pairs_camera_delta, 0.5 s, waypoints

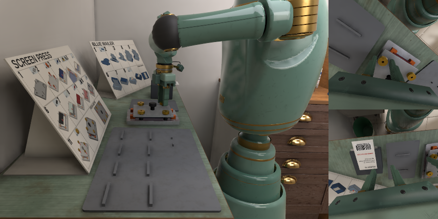R -1 -202 1173, -5 95 31, 19 31 -93, 40. L -6 -33 994, -5 95 31, 44 30 -85, 36. Base. Camera 334, 5 -95 -31

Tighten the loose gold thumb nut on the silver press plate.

R: position x=+0 y=+0 z=+0 rotation rx=+0.0 ry=+0.2 rz=+0.1 | L: position x=+0 y=+0 z=+0 rotation rx=+0.0 ry=+0.1 rz=+0.0 grip=-9 | base forward=+0 left=+0 turn_left=+0.0
